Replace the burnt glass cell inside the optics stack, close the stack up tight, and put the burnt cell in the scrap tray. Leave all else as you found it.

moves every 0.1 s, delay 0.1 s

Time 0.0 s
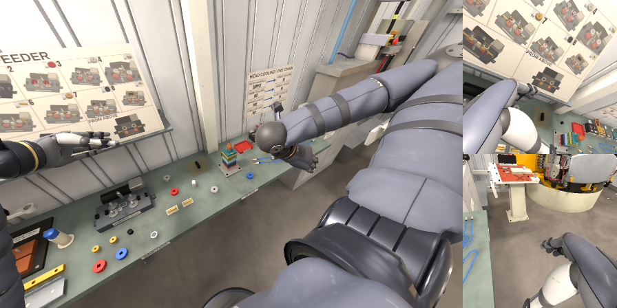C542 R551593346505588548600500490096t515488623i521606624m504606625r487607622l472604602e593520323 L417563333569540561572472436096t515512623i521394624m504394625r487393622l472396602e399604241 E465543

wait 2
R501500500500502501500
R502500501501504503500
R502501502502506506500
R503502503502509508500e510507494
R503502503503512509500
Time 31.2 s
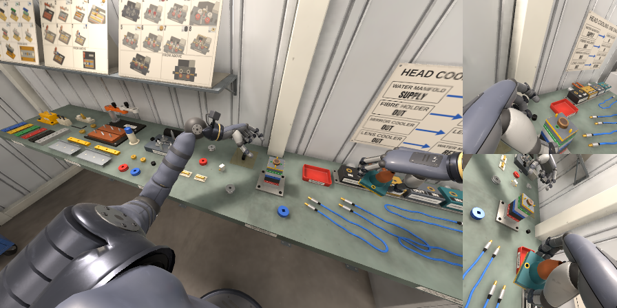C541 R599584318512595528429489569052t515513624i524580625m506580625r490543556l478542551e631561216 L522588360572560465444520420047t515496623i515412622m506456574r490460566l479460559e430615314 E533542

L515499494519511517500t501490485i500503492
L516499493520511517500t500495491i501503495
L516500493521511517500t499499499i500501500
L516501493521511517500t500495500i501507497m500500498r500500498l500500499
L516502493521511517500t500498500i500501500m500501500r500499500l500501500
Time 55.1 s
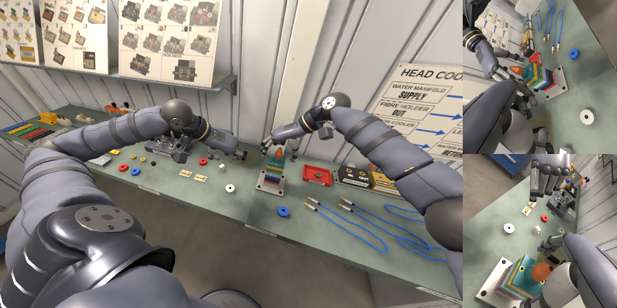C541 R541591353500600500406500533087t515496624i524598626m507598625r490540560l478540555e590559275 L495591346504595531400503504025t516481607i517426607m506456574r490460566l478461559e394563318 E533542

R513469476508504500500t500500501i500499500r500500502l501499504
R518480466512506501500r500500502l501500504
R521486459514507502500r500500502l500500502 L501499499500500500500
R520487457514506501500t500501500r500500502
R516490463512505501500r500500502 L500500500
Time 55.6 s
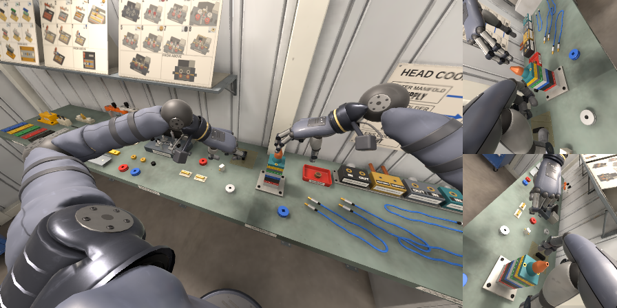C541 R549578338500598520409492541089t515494625i524598626m506599626r490540564l479539559e610556260 L495590346504595531400503504025t516481607i517426607m506456574r490460566l478461559e393563318 E533542

R511492473509504501500
R506496485505502500500
hold
hold
R500500500
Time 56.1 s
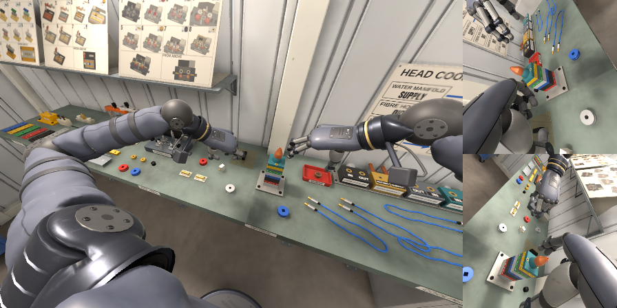C541 R554575328501595531411486544088t515495624i524598626m506599626r490540566l478539560e621557245 L495591346504595531400503504025t516481607i517426607m506456574r490460566l478461559e394563318 E533542

hold
hold
R500500500
hold
hold
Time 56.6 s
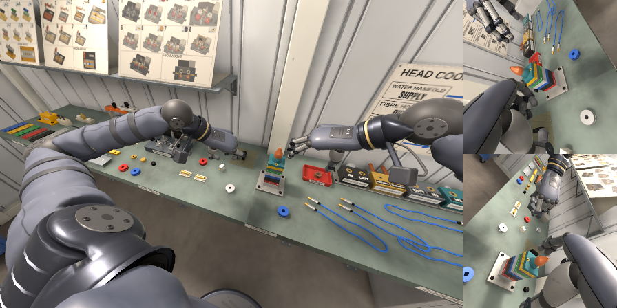C541 R554575328501595531411486544088t515495624i524598626m506599626r490540566l478539560e621557245 L495591346504595531400503504025t516481607i517426607m506456574r490460566l478461559e394563318 E533542

hold
hold
hold
hold
hold
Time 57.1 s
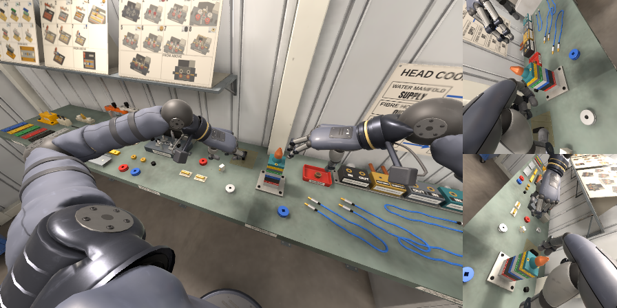C541 R554575328501595531411486544088t515495624i524598626m506599626r490540566l478539560e621557246 L495591346504595531400503504025t516481607i517426607m506456574r490460566l478461559e394563318 E533542

done
